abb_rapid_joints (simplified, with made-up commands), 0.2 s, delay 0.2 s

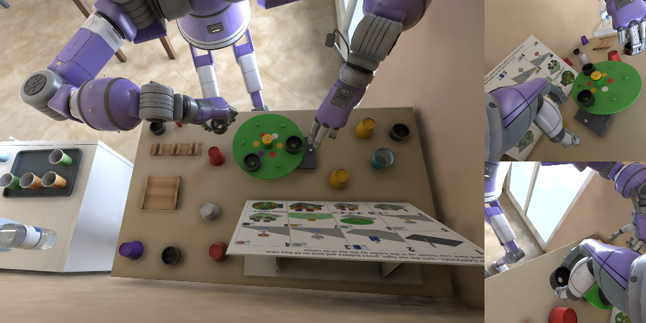R joints 118 50 -82 122 110 -64 -36, 388 -53 89, 0 0 -100, -23 97 0, 40, tips 15 18 124, 24 73 125, 7 73 125, -10 41 57. L joints -25 112 62 116 102 -48 -2, 502 203 132, 2 -1 -100, -70 72 -2, 73, tips 15 -3 124, 24 -91 126, 6 -91 125, -10 -40 66. Torso joints 312. Camera 782 15 721, -39 -4 -92, 20 97 -13
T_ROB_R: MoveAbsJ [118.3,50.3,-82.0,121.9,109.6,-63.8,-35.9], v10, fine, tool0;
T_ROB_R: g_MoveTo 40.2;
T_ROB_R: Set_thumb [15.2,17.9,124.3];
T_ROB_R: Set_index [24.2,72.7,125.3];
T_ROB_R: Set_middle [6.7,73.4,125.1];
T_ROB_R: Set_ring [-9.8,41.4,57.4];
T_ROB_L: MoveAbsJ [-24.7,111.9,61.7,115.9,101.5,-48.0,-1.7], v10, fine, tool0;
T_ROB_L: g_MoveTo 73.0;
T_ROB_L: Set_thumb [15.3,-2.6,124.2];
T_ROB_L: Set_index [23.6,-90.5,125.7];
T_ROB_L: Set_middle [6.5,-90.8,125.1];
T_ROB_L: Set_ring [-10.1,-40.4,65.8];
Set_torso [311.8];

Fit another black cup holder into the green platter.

T_ROB_R: MoveAbsJ [120.5,34.9,-79.1,102.0,114.7,-72.1,-45.0], v400, fine, tool0;
T_ROB_R: g_MoveTo 25.1;
T_ROB_R: Set_thumb [16.3,37.8,120.3];
T_ROB_R: Set_index [22.6,62.4,123.2];
T_ROB_R: Set_middle [6.3,62.8,122.1];
T_ROB_R: Set_ring [-9.7,41.6,57.0];
T_ROB_L: MoveAbsJ [-18.5,102.0,56.5,118.2,84.6,-53.8,22.5], v300, fine, tool0;
T_ROB_L: g_MoveTo 73.4;
T_ROB_L: Set_thumb [15.5,-2.3,124.2];
T_ROB_L: Set_index [23.6,-90.7,125.7];
T_ROB_L: Set_middle [6.5,-91.0,125.2];
T_ROB_L: Set_ring [-10.0,-40.4,65.9];
